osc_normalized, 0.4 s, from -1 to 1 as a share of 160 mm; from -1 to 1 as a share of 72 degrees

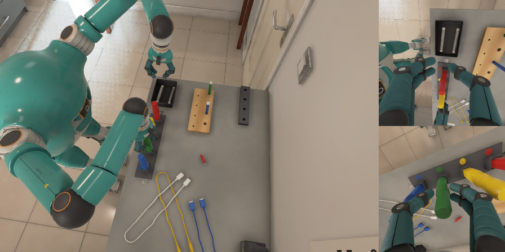R 436 -93 116, 0 0 -100, 28 96 0, 30, tips 0 -24 145, 12 23 146, -12 23 147. L 435 174 195, -13 0 -99, 99 0 -13, 25, tips 0 22 145, 12 -20 146, -12 -21 146. Base. Camera 639 -433 948, -6 46 -89, 99 15 2

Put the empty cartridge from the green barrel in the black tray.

[-0.001, 0.008, 0.005, 0.005, -0.005, -0.663, 0.52, 0.000, 0.000, 0.000, 0.000, 0.000, 0.000, 0.000, 0.000, 0.000, 0.000, 0.000, 0.000, 0.000, 0.000, 0.000, 0.61, 0.000, 0.000, 0.000, 0.000, 0.000, 0.000, 0.000, 0.000, 0.000, 0.000, 0.000, 0.000]
